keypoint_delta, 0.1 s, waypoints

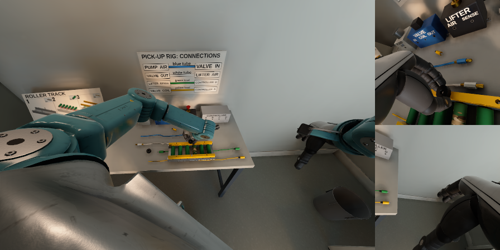R 336 322 200, 0 100 0, 57 0 82, 96, tips 15 -12 123, 21 106 124, 4 106 125. L 18 596 430, 0 100 0, 71 0 -71, 22, tips 16 -27 125, 24 -64 126, 6 -64 126. Base. Head 35 47. Camera 669, 0 73 68, 100 0 0

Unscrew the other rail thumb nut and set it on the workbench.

R500500499 L500497501492500488507500512t500503500i500496500m500496500 B500500500 E499500
